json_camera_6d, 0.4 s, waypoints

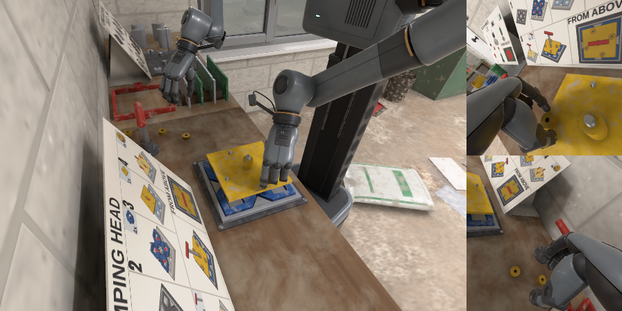R -161 -188 825, -2 75 67, -55 55 -63, 45, tips 17 16 124, 26 78 125, 6 78 125, -15 78 121. L 89 55 641, -4 74 67, 21 -65 73, 18, tips 17 -22 123, 26 -70 125, 6 -44 75, -13 -40 66. Camera 1324, 2 -75 -66
{"right": {"position": [-0.161, -0.188, 0.825], "rotation": [0.837, 0.378, -0.396, -0.547, 0.548, -0.633], "gripper": 0.045, "thumb": [0.017, 0.016, 0.124], "index": [0.026, 0.078, 0.125], "middle": [0.006, 0.078, 0.125], "ring": [-0.015, 0.078, 0.121]}, "left": {"position": [0.089, 0.055, 0.641], "rotation": [-0.978, -0.165, 0.131, 0.207, -0.652, 0.729], "gripper": 0.018, "thumb": [0.017, -0.022, 0.123], "index": [0.026, -0.070, 0.125], "middle": [0.006, -0.044, 0.075], "ring": [-0.013, -0.040, 0.066]}}

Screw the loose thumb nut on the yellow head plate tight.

{"right": {"position": [-0.162, -0.188, 0.825], "rotation": [0.837, 0.377, -0.397, -0.547, 0.548, -0.633], "gripper": 0.046, "thumb": [0.017, 0.016, 0.124], "index": [0.026, 0.078, 0.125], "middle": [0.006, 0.078, 0.125], "ring": [-0.016, 0.078, 0.121]}, "left": {"position": [0.090, 0.052, 0.643], "rotation": [-0.998, 0.025, -0.059, -0.061, -0.663, 0.746], "gripper": 0.017, "thumb": [0.017, -0.023, 0.123], "index": [0.025, -0.070, 0.125], "middle": [0.006, -0.044, 0.074], "ring": [-0.013, -0.040, 0.066]}}
